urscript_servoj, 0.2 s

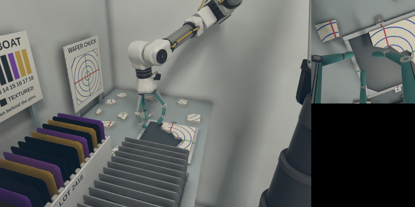R joints -18 67 -16 118 57 -77 -68, 297 -449 846, -11 1 -99, -18 98 3, 53, tips 0 -33 200, 28 16 200, -29 17 199. Torso joints 539. Base. Camera 458 304 1337, -21 -86 -47, -97 23 1
servoj([-0.3126, 1.1743, -0.2814, 2.0534, 0.9910, -1.3462, -1.1891])
rq_move(177)
set_thumb([0.000, -0.033, 0.200])
set_index([0.028, 0.016, 0.200])
set_middle([-0.029, 0.017, 0.199])
set_torso([0.539])
set_base([0.000, 0.000, 0.0000])

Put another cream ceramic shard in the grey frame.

servoj([-0.2250, 1.1664, -0.2643, 1.8900, 1.0352, -1.3168, -1.2536])
set_base([0.000, 0.000, -0.0001])
